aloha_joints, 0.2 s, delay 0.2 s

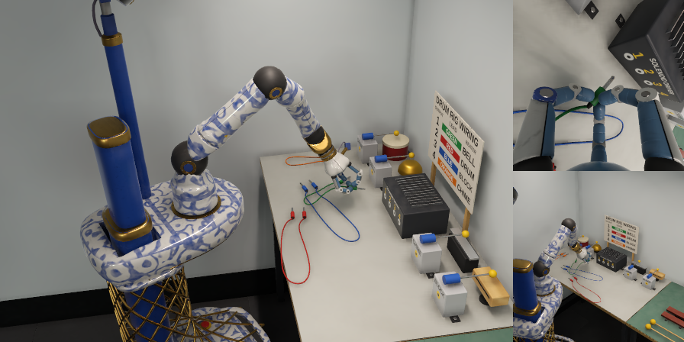R joints 30 44 29 112 82 -34 -2, 588 -137 75, 41 -36 -84, -26 -93 27, 9, tips 0 -15 132, 8 4 129, -11 8 133. Torso joints 537. Base. Camera -485 -1413 1188, 41 75 -53, 86 -51 -6
[0.516, 0.759, 0.503, 1.959, 1.434, -0.600, -0.038, 0.07, 0.000, -0.015, 0.132, 0.008, 0.004, 0.129, -0.011, 0.008, 0.133, 0.537, 0.000, 0.000, 0.000]

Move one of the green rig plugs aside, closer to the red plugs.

[0.502, 0.758, 0.469, 1.965, 1.557, -0.731, 0.130, 0.00, 0.000, -0.012, 0.130, 0.010, 0.005, 0.131, -0.009, 0.003, 0.130, 0.537, 0.000, 0.000, 0.000]
